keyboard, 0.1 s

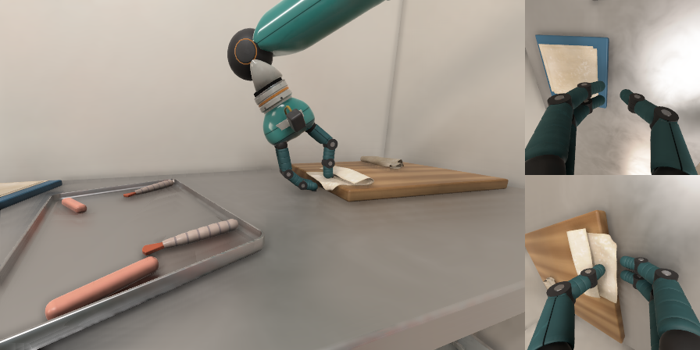R 103 82 373, 52 85 6, -85 52 -9, 21, tips 0 -19 145, 12 19 146, -12 19 147. L -423 23 203, -6 98 20, 29 21 -93, 21, tips 0 20 145, 12 -19 147, -12 -18 147. Base. Head -18 12. Camera 957, 0 21 98, 100 0 0

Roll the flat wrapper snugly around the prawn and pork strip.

R> d2
